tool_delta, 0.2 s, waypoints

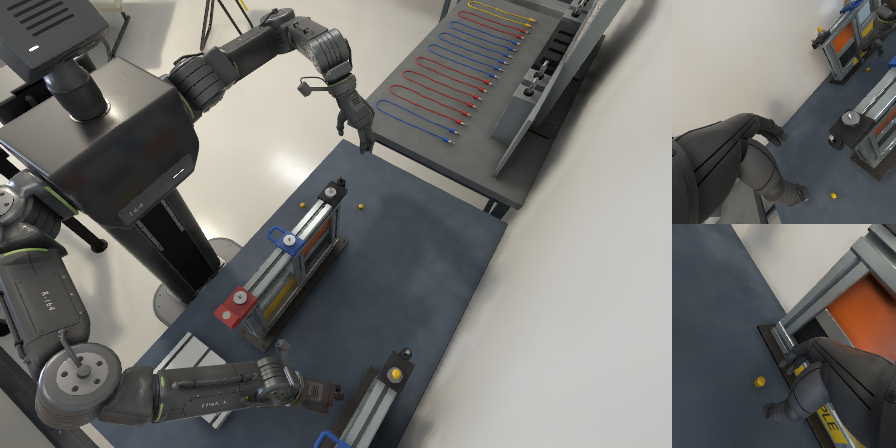R -14 897 85, -3 100 0, 99 3 -12, 48, tips 12 9 104, 20 70 105, 5 70 105, -8 34 55, -18 33 50. L 55 623 601, 0 100 0, -72 0 69, 62, tips 13 -2 104, 20 -76 105, 5 -77 105, -8 -33 56, -18 -33 50. Base. Camera 965, 2 86 51, 100 -2 0

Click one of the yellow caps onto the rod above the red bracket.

R498504523498500497501t500500500i500499500l500500500 L500500500500500500500t500500500m500500500r500500500l500500500 B500500500
